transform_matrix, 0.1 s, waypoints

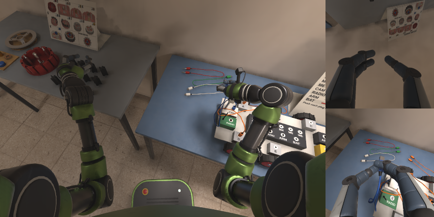R 530 -295 1095, 76 -4 -65, 6 -99 13, 0, tips 0 -10 143, 12 -4 141, -12 15 147. L 647 342 1155, 96 -3 -27, 14 90 40, 21, tips 0 20 145, 12 -18 146, -12 -19 147. Base. Head -1 60. Camera 99 -2 1647, 50 -1 -87, -3 -100 0
right matrix: 0.648 0.057 0.760 0.530 0.134 -0.990 -0.040 -0.295 0.750 0.128 -0.649 1.095; gripper: 0.000; thumb: 0.000 -0.010 0.143; index: 0.012 -0.004 0.141; middle: -0.012 0.015 0.147
left matrix: -0.230 0.141 0.963 0.647 0.425 0.905 -0.031 0.342 -0.875 0.402 -0.268 1.155; gripper: 0.021; thumb: 0.000 0.020 0.145; index: 0.012 -0.018 0.146; middle: -0.012 -0.019 0.147
base: 0.000 0.000 0.000
head: -0.026 1.047

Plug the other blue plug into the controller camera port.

right matrix: 0.774 -0.268 0.574 0.500 -0.285 -0.956 -0.063 -0.344 0.566 -0.115 -0.816 1.079; thumb: 0.000 0.008 0.135; index: 0.012 -0.012 0.138; middle: -0.012 -0.014 0.132
left matrix: -0.224 0.146 0.964 0.648 0.426 0.904 -0.038 0.342 -0.876 0.403 -0.265 1.154; thumb: 0.000 0.019 0.146
head: -0.029 1.047
